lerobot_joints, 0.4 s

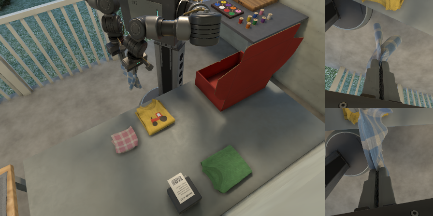R joints 120 1 -99 114 -68 23 136, 394 10 1111, 1 4 -100, 94 -34 0, 3. L joints 116 30 -103 120 -59 25 77, 428 106 1111, -11 -31 -94, 94 -34 0, 3. Torso joints 780. Base. Camera 945 608 1777, -48 -32 -82, -50 86 -5
{"right_j1.pos": 120.4, "right_j2.pos": 0.9, "right_j3.pos": -98.9, "right_j4.pos": 114.2, "right_j5.pos": -67.6, "right_j6.pos": 22.6, "right_j7.pos": 136.2, "right_grip.pos": 2, "left_j1.pos": 115.7, "left_j2.pos": 30.3, "left_j3.pos": -102.6, "left_j4.pos": 120.5, "left_j5.pos": -59.3, "left_j6.pos": 25.0, "left_j7.pos": 77.2, "left_grip.pos": 3, "t1.pos": 779.9, "forward.pos": 0.0, "left.pos": 0.0, "turn_left.pos": 0.0}

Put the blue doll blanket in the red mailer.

{"right_j1.pos": 120.4, "right_j2.pos": 0.6, "right_j3.pos": -98.8, "right_j4.pos": 114.3, "right_j5.pos": -67.6, "right_j6.pos": 22.6, "right_j7.pos": 136.4, "right_grip.pos": 0, "left_j1.pos": 115.7, "left_j2.pos": 30.5, "left_j3.pos": -102.6, "left_j4.pos": 120.6, "left_j5.pos": -59.4, "left_j6.pos": 25.0, "left_j7.pos": 77.1, "left_grip.pos": 0, "t1.pos": 779.9, "forward.pos": 0.1, "left.pos": 0.0, "turn_left.pos": 11.5}
